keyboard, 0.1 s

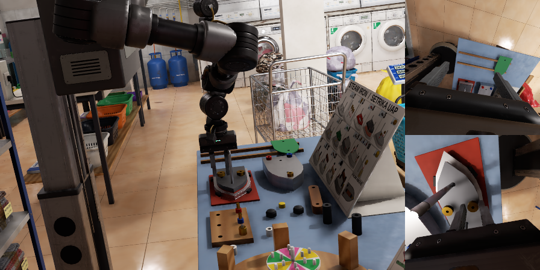R -6 526 1376, 0 100 0, -100 0 -1, 29. L 4 253 1747, -1 100 0, 100 1 2, 103. Base. Camera 582, -3 28 96, 99 12 0

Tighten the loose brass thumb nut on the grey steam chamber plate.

R> a2 w4
